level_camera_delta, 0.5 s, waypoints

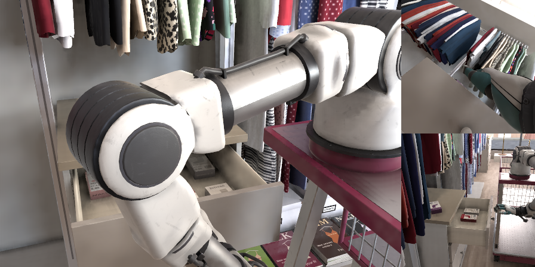R -60 499 649, -41 52 75, -37 -85 38, 0, tips 64 96 80, 23 81 105, 4 83 111, -12 70 104. Camera 625, 0 40 92, 100 1 0

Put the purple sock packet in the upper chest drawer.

R407429614475501454500t500501500i500501500m500500500r498508502
